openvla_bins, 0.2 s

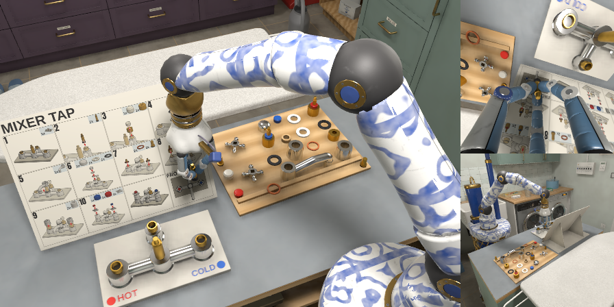R -80 34 937, 2 68 74, -99 11 -7, 5, tips 0 -10 146, 9 5 146, -10 6 146. Base. Camera 853, -3 -68 -73

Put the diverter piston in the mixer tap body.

100 151 114 128 128 128 0 128 128 128 128 128 128 128 128 128 128 128 128
